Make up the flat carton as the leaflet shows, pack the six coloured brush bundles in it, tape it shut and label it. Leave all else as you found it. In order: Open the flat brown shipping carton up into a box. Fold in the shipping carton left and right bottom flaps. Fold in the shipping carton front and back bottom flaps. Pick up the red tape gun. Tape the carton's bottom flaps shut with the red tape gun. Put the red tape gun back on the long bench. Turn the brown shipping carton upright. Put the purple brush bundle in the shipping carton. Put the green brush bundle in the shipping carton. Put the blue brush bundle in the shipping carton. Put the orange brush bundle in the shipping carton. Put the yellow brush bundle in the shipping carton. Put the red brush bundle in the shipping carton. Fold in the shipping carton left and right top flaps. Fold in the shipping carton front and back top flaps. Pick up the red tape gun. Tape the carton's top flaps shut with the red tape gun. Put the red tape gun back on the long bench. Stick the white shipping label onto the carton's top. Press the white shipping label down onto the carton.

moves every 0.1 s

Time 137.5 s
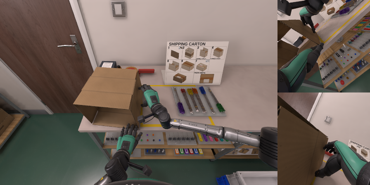C547 R505623360462570560490432572083t515498625i521596625m504596625r487596622l473595607e596577275 L492653302503598521485521403025t555396574i526359600m504353608r482355597l460379588e423599213 E500545

L500497500m499500500
L500495500m499499499
L500493500m500495495
L500492500i501498497m501494494
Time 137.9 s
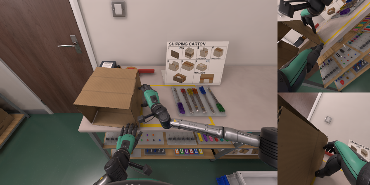C547 R505623360462570560490432572083t515498625i521596625m504596625r487596622l473595607e596577275 L492651302503598520486520403026t555396574i526359601m503350605r482355597l460379588e423599213 E500545

L500492500i501497496
L500494500
Li501496495
Ri501499501 Li501496494
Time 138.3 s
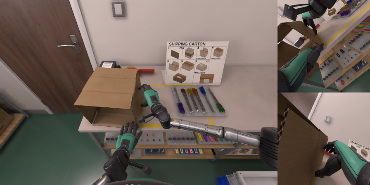C547 R505623360462570560490432573083t515498625i521596625m504596625r487596622l473595607e596577275 L492649302503598520486520403028t555396574i526359600m504347602r482355597l460379588e422599213 E500545

Li501496494
Li502496494
Li502496494
Ri500499500 Li501497495
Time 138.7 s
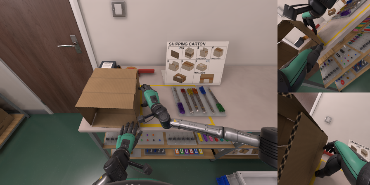C547 R505623360462570560490432573083t515498625i521596626m504596625r487596622l473595607e596577275 L492649302503598520486520403029t555396574i527357598m504347602r482355597l460379588e422599213 E500545

Li500498497
Li500499498
Ri500500499
L500500499
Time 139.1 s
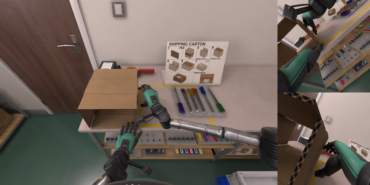C547 R505624360462570560490432573082t515498625i521595625m504596625r487596622l473595607e596577275 L492649302503598520486520403028t555396574i527359600m504347602r482355597l460379588e422599213 E500545

Ll500501500
Ri500501500
hold
Ll499496495
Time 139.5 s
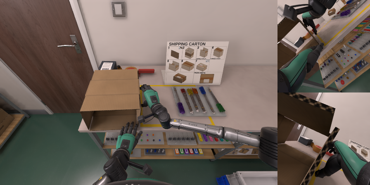C547 R505624360462570560490432573083t515498625i521596625m504596625r487596622l473595607e596577275 L492649302503598520486520403028t555396574i527359600m504347602r482355597l461382591e422598212 E500545

Ri500501500
hold
hold
L500504500
L500509500
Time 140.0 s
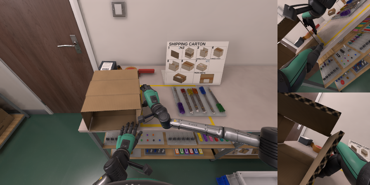C547 R505624360462570560490432573083t515498625i521596625m504596625r487596622l473595607e596577275 L492649302503598520486520403028t555396574i527359600m504347602r482355597l460380589e422598212 E500545

L500512500i500498497
L500513500
L501513500i501497496e500501503
Ri501500500 L500513500
